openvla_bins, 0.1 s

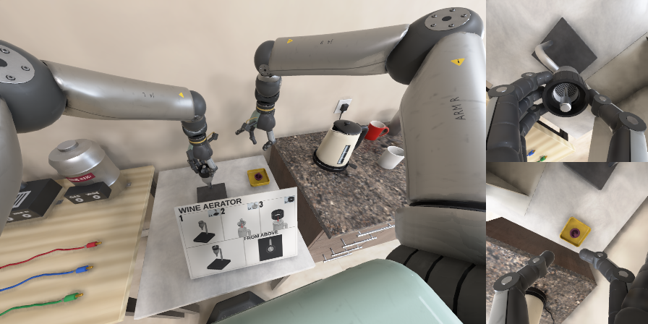R 67 -73 646, -4 69 73, -73 -51 45, 33, tips 0 -26 144, 23 103 129, 0 25 146, -23 103 129. L -153 32 657, 0 71 70, 80 42 -42, 51, tips 0 34 144, 23 -28 146, 0 -36 147, -23 -27 146. Base. Camera 734, 0 -71 -71

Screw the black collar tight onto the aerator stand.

128 128 128 128 128 128 68 128 128 128 128 128 128 128 128 128 128 128 128 128 128 128 128 128 128 106 128 128 128 128 128 128 128 128 128 128 128 128 128 128 128
